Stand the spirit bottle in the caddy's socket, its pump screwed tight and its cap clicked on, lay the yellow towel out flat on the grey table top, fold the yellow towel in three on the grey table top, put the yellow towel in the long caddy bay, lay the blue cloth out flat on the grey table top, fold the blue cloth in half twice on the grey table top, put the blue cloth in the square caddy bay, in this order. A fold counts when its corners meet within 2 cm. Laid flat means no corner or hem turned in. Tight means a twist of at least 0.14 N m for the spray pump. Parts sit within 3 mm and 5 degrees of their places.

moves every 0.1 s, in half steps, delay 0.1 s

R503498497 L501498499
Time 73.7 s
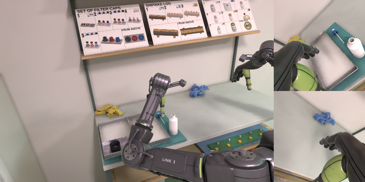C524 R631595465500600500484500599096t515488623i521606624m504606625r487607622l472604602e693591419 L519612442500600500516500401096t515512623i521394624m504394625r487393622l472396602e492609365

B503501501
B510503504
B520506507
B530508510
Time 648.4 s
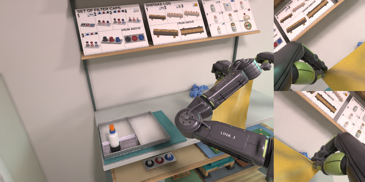C524 R647578469479582553470443577000t515542625i524549625m506549627r490543556l478542551e731589436 L596578453493582557510557419000t514457625i524450625m506452625r490457556l478458551e540591380

hold
hold
hold
hold
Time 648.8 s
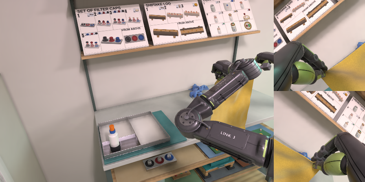C524 R647578469479582553470443577000t515542625i524549625m506549627r490543556l478542551e731589436 L596578453493582557510557419000t514457625i524450625m506452625r490457556l478458551e540591380

hold
hold
hold
hold
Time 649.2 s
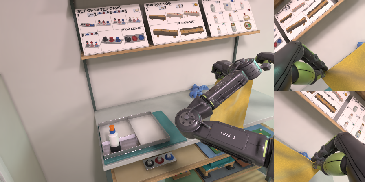C524 R647578469479582553470443577000t515542625i524549625m506549627r490543556l478542551e731589436 L596578453493582557510557419000t514457625i524450625m506452625r490457556l478458551e540591380

hold
hold
hold
hold
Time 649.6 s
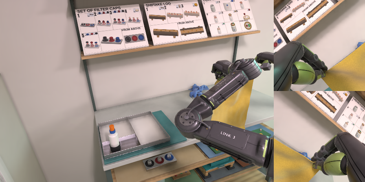C524 R647578469479582553470443577000t515542625i524549625m506549627r490543556l478542551e731589436 L596578453493582557510557419000t514457625i524450625m506452625r490457556l478458551e540591380

hold
hold
hold
hold
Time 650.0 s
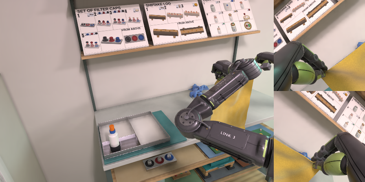C524 R647578469479582553470443577000t515542625i524549625m506549627r490543556l478542551e731589436 L596578453493582557510557419000t514457625i524450625m506452625r490457556l478458551e540591380

hold
hold
hold
R500502503 L500502500
R498508507503500500500 L500506506
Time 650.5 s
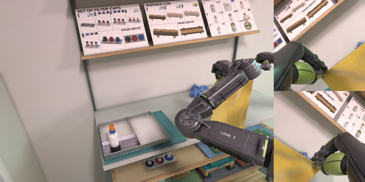C524 R647578469479582553470443577000t515542625i524549625m506549627r490543556l478542551e731589436 L596578453493582557510557419000t514457625i524450625m506452625r490457556l478458551e540591380

R497512511 L496512513
R496512515500500500500 L494514517
R493508521 L493510521
R491504525 L491504525500500500500
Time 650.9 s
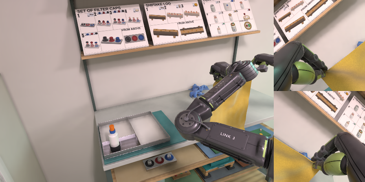C524 R646581473479582553470443576000t515542625i524549625m506549627r490543556l478542551e731591436 L595581456493582557510557419000t514457625i524450625m506452625r490457556l478458551e540593380

R491500528499500499500 L492500527499500499500
R491500528 L491500528
R491502528499500501500 L491502528499500501500e503498506
R491504528499500501500 L491504528499500501500
